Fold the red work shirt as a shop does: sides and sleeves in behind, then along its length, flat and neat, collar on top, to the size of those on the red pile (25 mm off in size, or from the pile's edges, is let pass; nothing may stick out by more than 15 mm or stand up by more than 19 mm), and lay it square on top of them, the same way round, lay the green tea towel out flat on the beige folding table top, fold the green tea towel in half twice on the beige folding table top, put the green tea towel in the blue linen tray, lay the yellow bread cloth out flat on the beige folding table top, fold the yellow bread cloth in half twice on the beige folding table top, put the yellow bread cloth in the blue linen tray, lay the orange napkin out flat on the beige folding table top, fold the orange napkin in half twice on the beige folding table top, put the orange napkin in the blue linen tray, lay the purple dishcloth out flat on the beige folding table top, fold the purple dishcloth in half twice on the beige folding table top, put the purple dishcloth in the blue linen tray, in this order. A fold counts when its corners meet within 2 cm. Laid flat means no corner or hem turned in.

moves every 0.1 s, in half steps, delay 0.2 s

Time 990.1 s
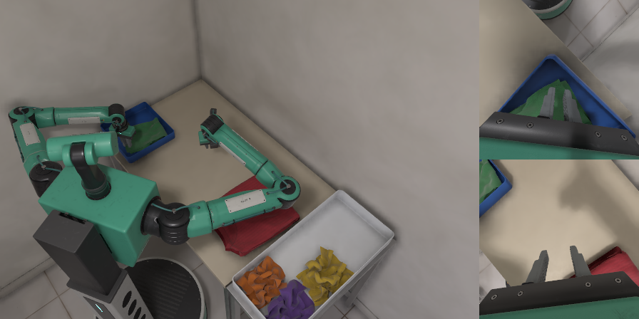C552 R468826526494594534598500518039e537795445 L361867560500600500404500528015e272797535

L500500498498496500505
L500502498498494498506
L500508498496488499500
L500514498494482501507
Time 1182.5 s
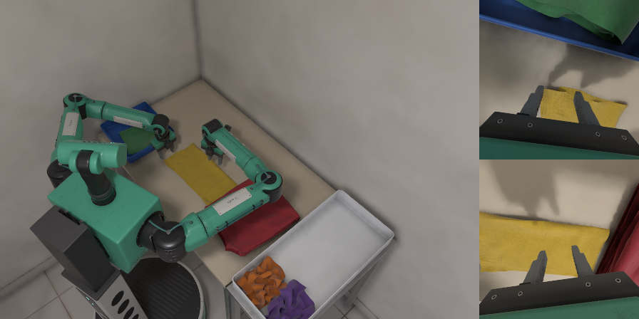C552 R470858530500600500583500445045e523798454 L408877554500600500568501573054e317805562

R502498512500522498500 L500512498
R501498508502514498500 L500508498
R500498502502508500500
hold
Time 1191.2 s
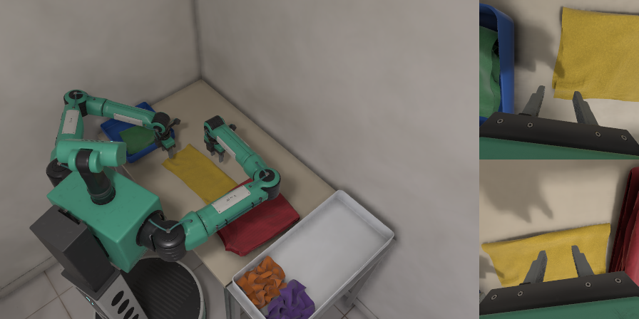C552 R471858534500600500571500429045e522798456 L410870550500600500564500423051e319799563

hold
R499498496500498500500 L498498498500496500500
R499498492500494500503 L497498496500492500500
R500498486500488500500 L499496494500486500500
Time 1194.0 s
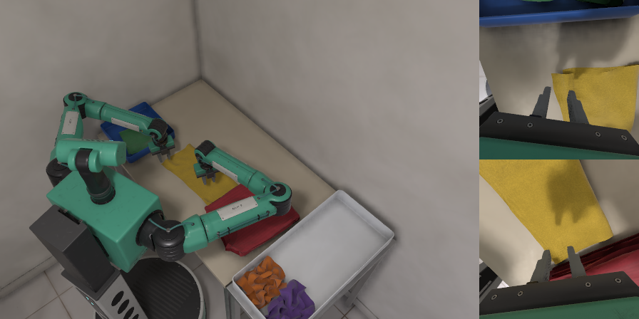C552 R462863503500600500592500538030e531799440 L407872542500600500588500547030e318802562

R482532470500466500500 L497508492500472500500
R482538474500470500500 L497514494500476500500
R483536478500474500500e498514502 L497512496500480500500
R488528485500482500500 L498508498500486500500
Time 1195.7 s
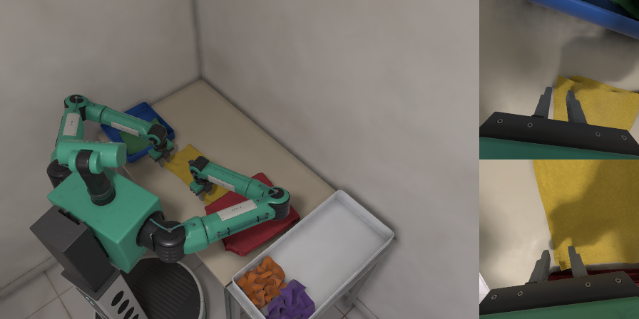C552 R458879494502600497572500569028e530807441 L407879541501600501570499572026e317806562

R501510496497500496500 L500508498
R502506498 L500504498502500500503
R500504498 L500502498502500500503
R500500498 L500500498500500500496
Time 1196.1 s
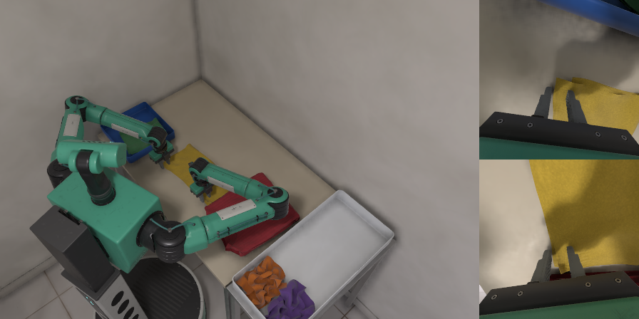C552 R458882493504600495572500569028e529808442 L407882541502600502570497572029e317807562

L500498498
hold
hold
hold
R500500498 L500500498
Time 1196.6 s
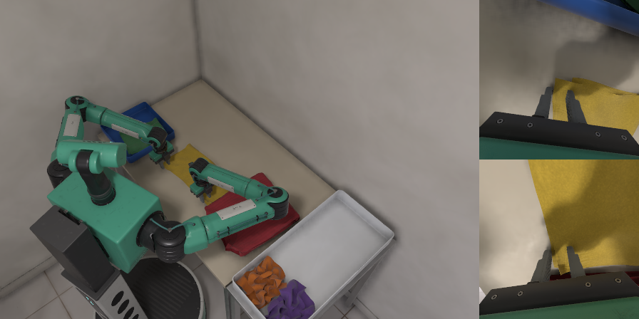C552 R458882493505600495572500569028e529808442 L407882541502600502570497572025e317807562

R500502498 L500502498
R500504498 L500504498
R500504498 L500504498
R500506498 L500504498
L500504498
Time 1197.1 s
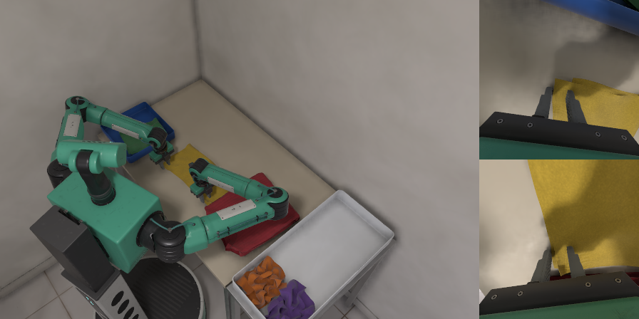C552 R458883493504600495572500569028e529809442 L407883541502600502570497572025e318808562

L500506500
R500504498498500500500
hold
L498504498
hold
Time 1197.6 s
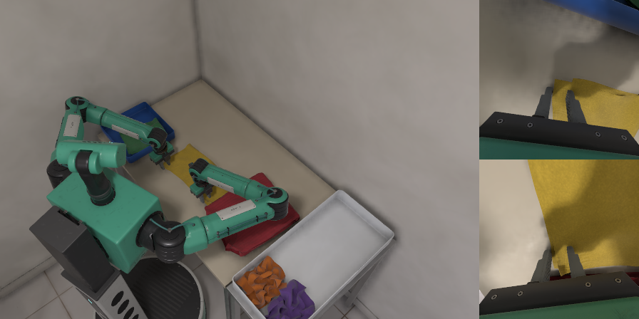C552 R458883493505600496572500569028e529809442 L407883541502600503570496572025e318808562

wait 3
R500504498498498500496 L500504498498500500497
R502504498 L500504500
R502504500500500500497 L500504502500500500494
R502504502 L502504502
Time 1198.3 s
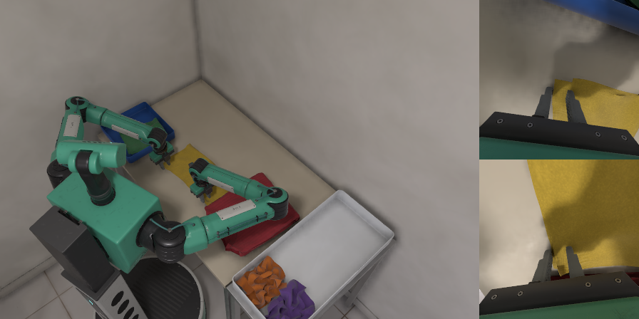C552 R458883493505600495572500570024e529809442 L407883541503600502570497572025e317808562

R502504502500500500496 L502504502500500500491
R504504501 L502504502500500500500
R504504501498500500497 L500504502502500498496
R504504501 L502504502
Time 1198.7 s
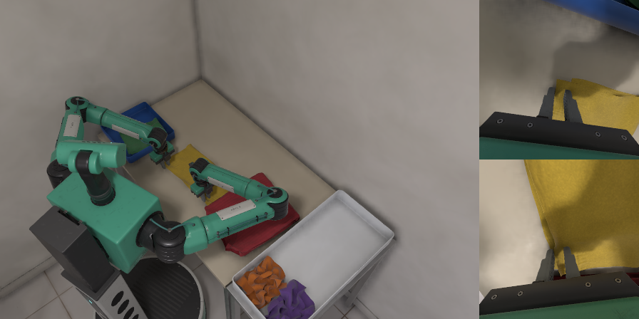C552 R459883494505600495572500570017e529809442 L407883541503600503569496572017e318808562

R504504501500500498495 L502504502502500500496
R504504501 L502504502502500500500
R504504501500500500496 L502504502502500498497
R504504501
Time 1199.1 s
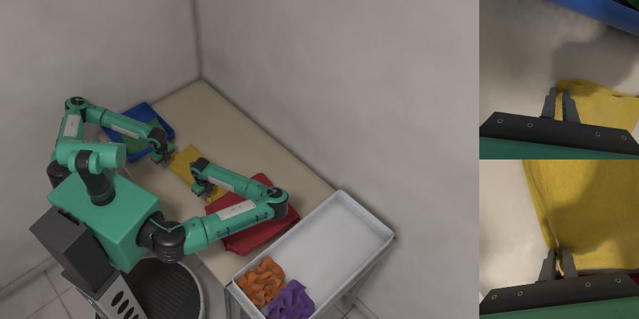C552 R459883494505600495572500570012e529809442 L408883542504600504570494572012e318808562

R504504501500500500496 L502506502502500498497
R504504501 L502504502504500497500
R504504501500500498495 L500506502504500497500
hold
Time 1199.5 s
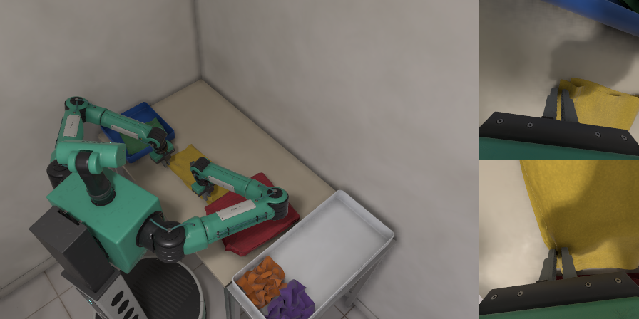C552 R460883495505600495571500570010e529809442 L408882542506600505569492572007e317808562

L500506500502500500500
hold
L500504498
hold
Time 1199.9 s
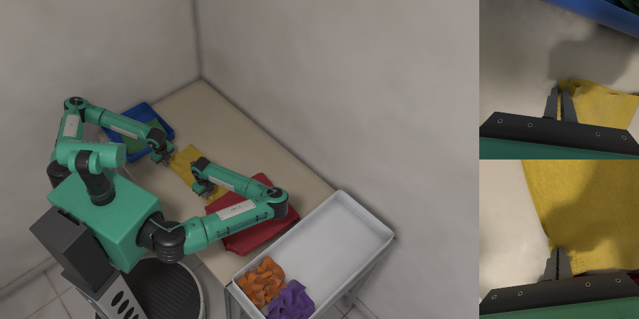C552 R460883495505600495571499570002e529808442 L409882543508599507569490571007e316808561

hold
L500502498498500502500
R502500498502502502500 L500500498497500505500
R502496500505502503500 L500496500495500507500
R502490500507500505500 L502490500491498509500
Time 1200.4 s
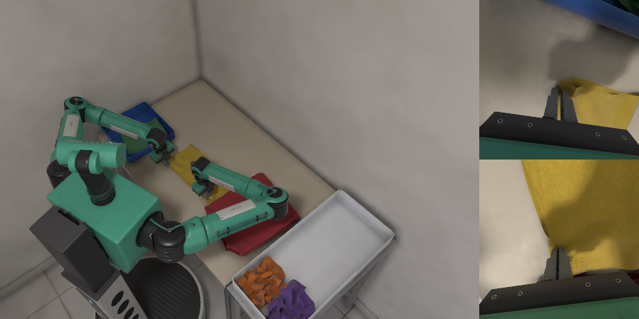C552 R460883495505600495571499570002e529808442 L409882543507600506569490571006e317808561

R502484502505500507500 L502486500491498509500
R504480501505500505500 L504480501493500509495
R504478501 L505478503
R505478503 L505478503
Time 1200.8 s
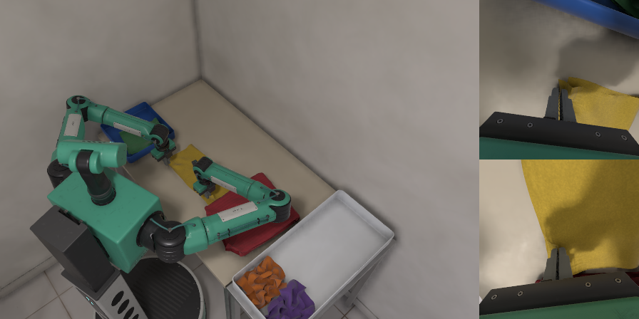C552 R461880496501600500572500569002e531808438 L409879543500600500569499572002e320806562

R505480505 L505480503
R505480505 L505480503
R505482503 L505482503
R504484501 L505484503
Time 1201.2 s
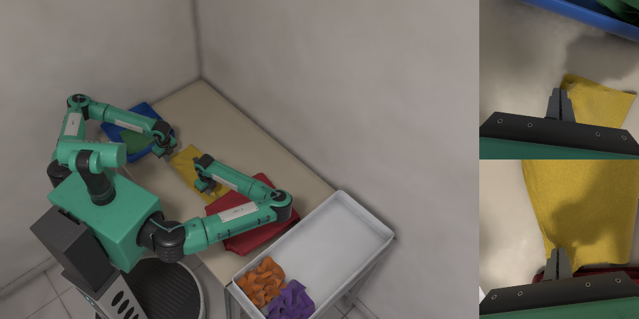C552 R462876497501600500572500569002e532806438 L410876544500600500569500572002e320805562

R502490500 L504488501
R502494500
L500496498
hold
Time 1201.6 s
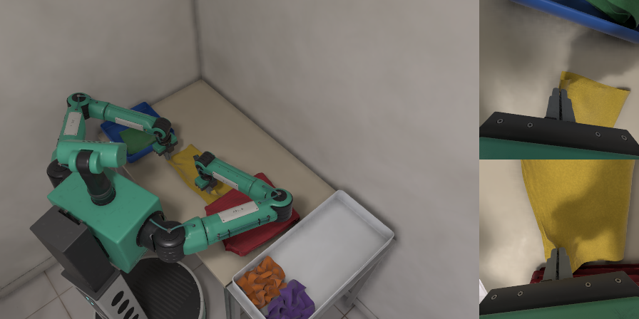C552 R463874498501600500572500570002e532804437 L411873545500600500569500572002e321804563

hold
R498498498
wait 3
R502494500 L502494500
R504490501 L505488503
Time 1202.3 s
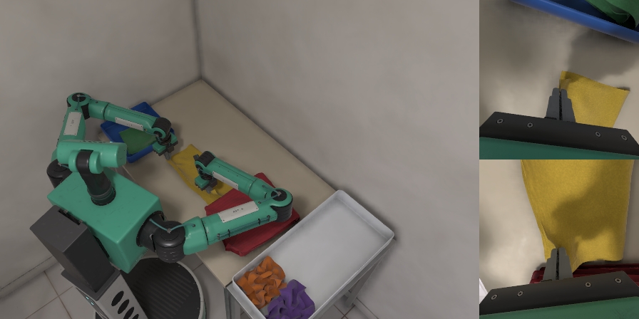C552 R463873498501600500572500569002e532804437 L411873545500600500569500572002e321803563

R509480505 L509478507
R513470508 L513470508
R518462512 L518462512
R520460513 L520458515
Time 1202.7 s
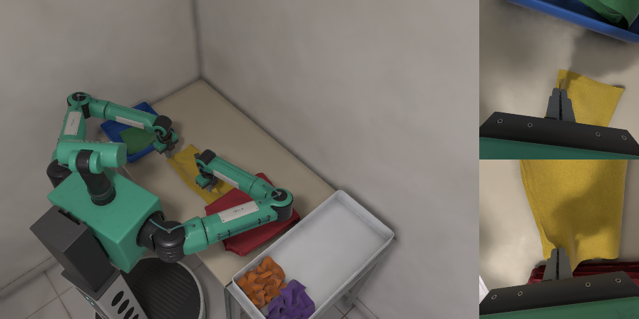C552 R465870499501600500572499569002e532802437 L413869546500600500569500572002e322802563

R520460515 L523456519
R523462517 L523458521
R524464517 L527462523
R525466519 L529464522
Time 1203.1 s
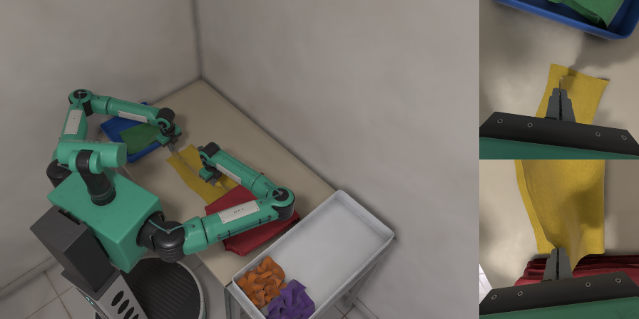C552 R469863502501600500572500569002e533799436 L417861550500600500569500572002e325799563

R527468521e500494502 L532466524e533480502
R527470523 L532466526
R529474522e500482500 L532470526
R529478522 L532472528
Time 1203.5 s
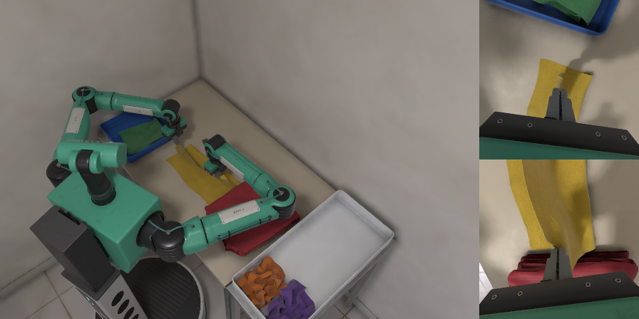C552 R474856507501600500572500570002e533796435 L423854555499600500569501572002e330795564

R527480523500502500500 L534478530500502500500
R527484523500504500500 L537482531
R530486524502504500500 L541486531500504500500
R530490524502504500500 L541488531502506500500
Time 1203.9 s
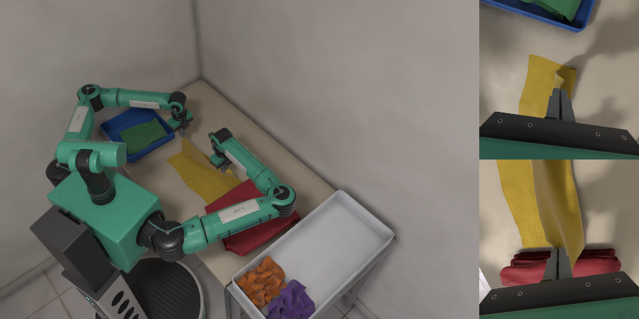C552 R481851512500600500573500569002e533793435 L432849563499600499570501572002e339792564

R530492524500506500500 L539492531502506500500
R530492524500506500500 L539492531502504500500
R525492523 L534494530500504498500
R521494517500504500500 L528494525502504498500
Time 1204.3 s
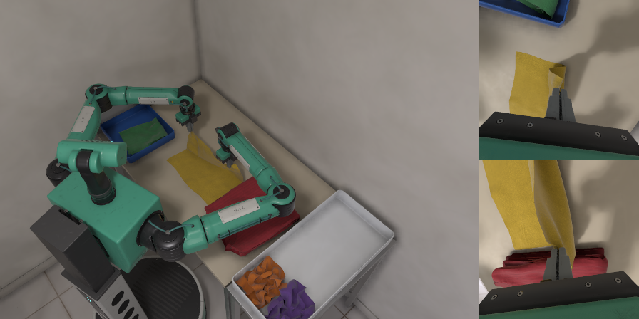C552 R487850517500600500575500566002e533793436 L439847569499600500572501569002e346792563

R514496510 L518496516502504500500
R507496507 L511496509
hold
R500498500
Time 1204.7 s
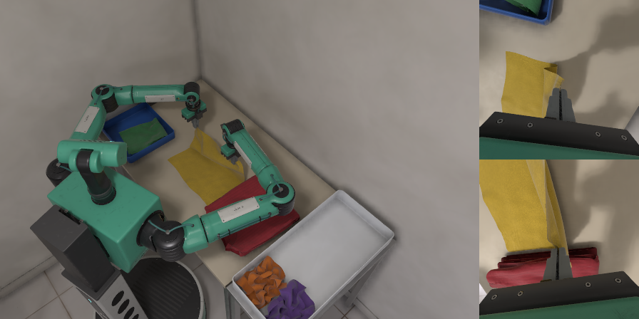C552 R491849521500600500577500564002e532793437 L445847573499600500574501567002e352791562

hold
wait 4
L496498499
hold
L498498498
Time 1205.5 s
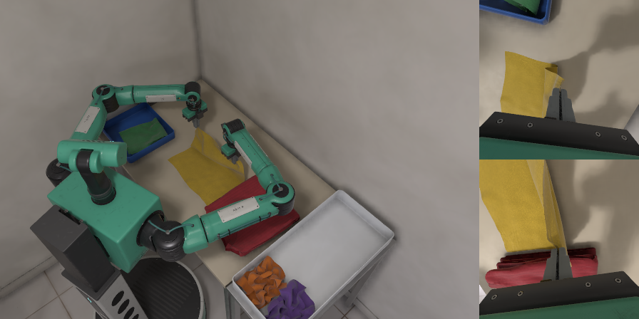C552 R492849521500600500577500564002e532793437 L445847574499600500574500567002e353791562

hold
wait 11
R500498500 L502496502
R505498503 L507496505
R511500509 L514494512
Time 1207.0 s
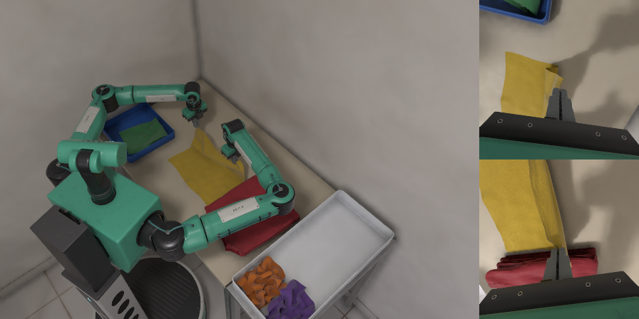C552 R492849521500600500577500564002e532793437 L445847574499600500574500567002e353791562

R516500512 L519494518
R516500514 L523494519
R516500512 L523492517
R511500509 L518492514
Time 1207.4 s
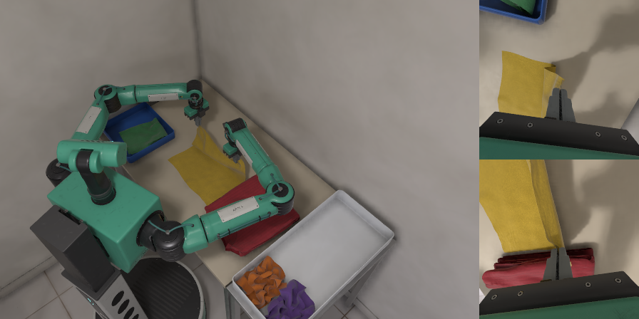C552 R494849523500600500577500564002e532793438 L449846577499600500574501567002e358791561

R507498505 L511494509
hold
hold
hold
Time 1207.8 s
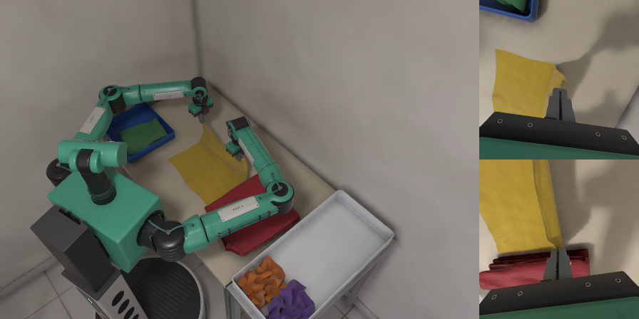C552 R497850525500600500577500564002e532793439 L452845580499600500574501567002e361791560

hold
hold
hold
R496498499
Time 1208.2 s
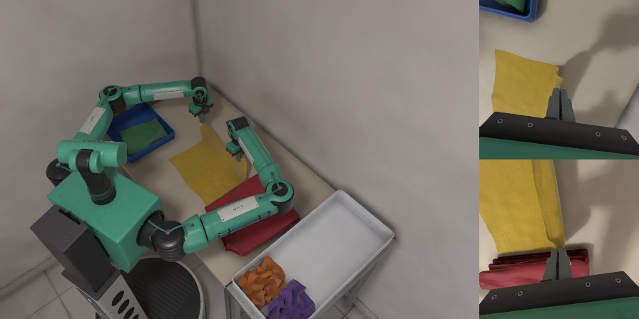C552 R497849525500600500577500564002e532793439 L452845580499600500574500567002e361791560

hold
hold
hold
hold
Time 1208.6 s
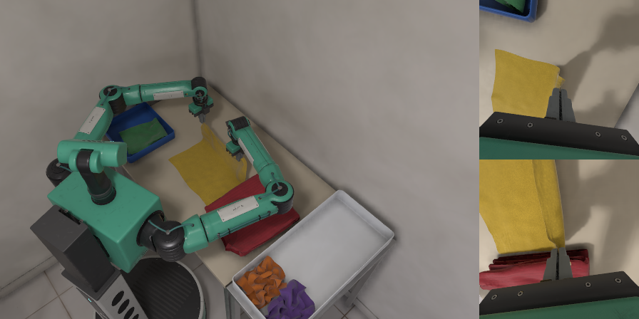C552 R497849525500600500577500564002e531793439 L452845580499600500574500567002e361791560

hold
R495498495 L495498497
R488498489 L489498491
R479498483e501494496 L479498483
R470498474 L472498475
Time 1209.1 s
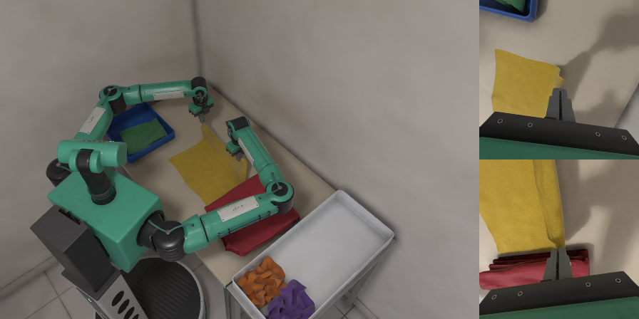C552 R496850525500600500577500564002e532793438 L452845579499600500574500567002e360791560

R461498467 L464500471
R457498464 L461502467
R454502462 L459506465
R454506462 L457510464
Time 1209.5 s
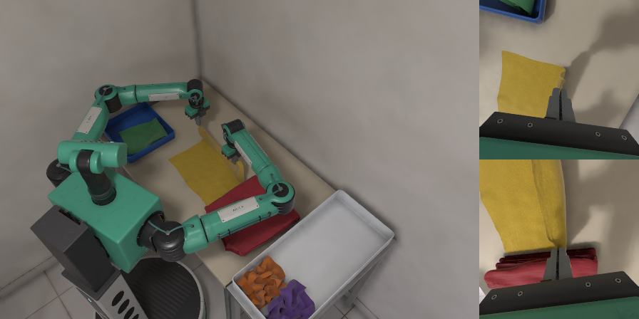C552 R491850520500600500577500564002e532792437 L447845575499600501574500567002e355791562

R457512464 L457512464
R457514464 L457514464e462504503
R459516463e500506500 L459518465
R461518465 L461522467
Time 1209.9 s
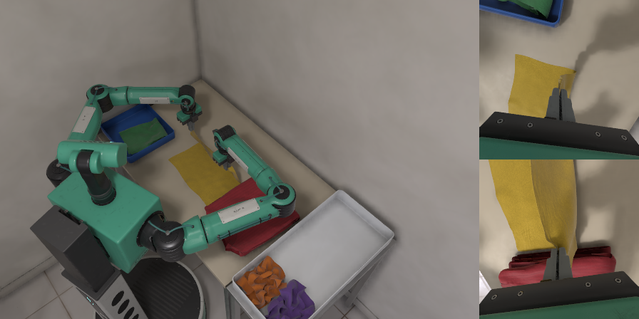C552 R481852512500600500577500564002e533794435 L438848567500600501574500567002e343792563

R463520467 L463524469
R463532467 L463534469
R466530470 L466534472
R466532472 L468538472
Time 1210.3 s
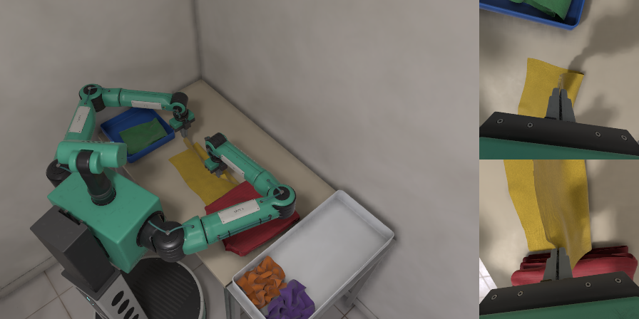C552 R473856505500600500577500564002e533795435 L430853560499600501574500567002e336793564

R468534472 L470540474
R470538474 L472540475
R474540475 L473542477
R477540477 L475544479
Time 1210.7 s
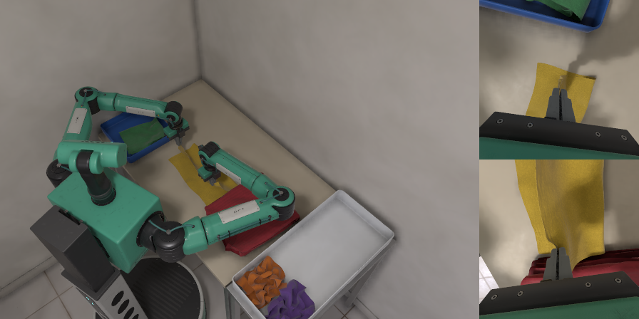C552 R466864499500600500577500564002e533800436 L423861555499600500574500567002e331798564

R477540481 L477546481
R479542483 L479548481
R484540486 L484544484
R488534489e495516507 L488540487
